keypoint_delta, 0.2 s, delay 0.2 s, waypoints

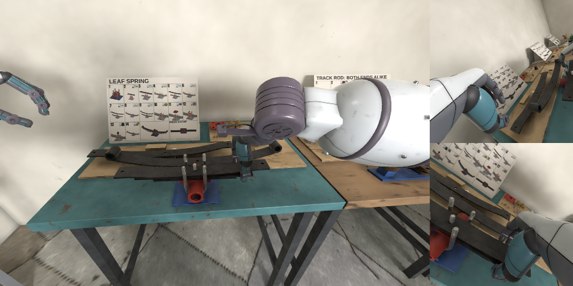R 80 321 392, 0 100 0, -9 0 100, 58, tips 22 18 153, 30 97 155, 6 96 154. L -504 170 432, 38 89 24, -52 42 -74, 26, tips 21 -35 153, 30 -81 154, 6 -81 154. Base. Head -4 31. Camera 403, 0 52 86, 100 0 0

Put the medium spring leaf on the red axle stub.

R500500500497499532503499469t501524496i500482497m500489498 L500500500497502496502498503t500500500i500500500m500499500 B500500500
